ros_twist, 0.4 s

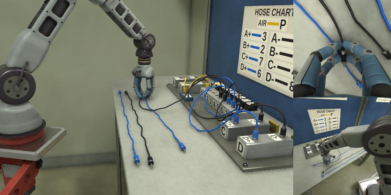R 699 -382 19, -1 0 -100, 32 95 0, 0, tips 18 -7 148, 18 9 148, -18 16 147, -18 -9 147. Base. Camera -469 -620 402, 93 18 -32, 19 -98 0

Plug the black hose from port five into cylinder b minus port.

twist: {linear: {x: 0.035, y: -0.052, z: 0.158}, angular: {x: -0.49, y: 0.25, z: 0.63}}
gripper: {position: 0.000}
thumb: {thumb_x: 0.000, thumb_y: 0.000, thumb_z: 0.000}
index: {index_x: 0.000, index_y: 0.000, index_z: 0.000}
middle: {middle_x: 0.000, middle_y: 0.000, middle_z: 0.000}
ring: {ring_x: 0.000, ring_y: 0.000, ring_z: 0.000}
cmd_vel: {linear: {x: 0.000, y: 0.000}, angular: {z: 0.000}}
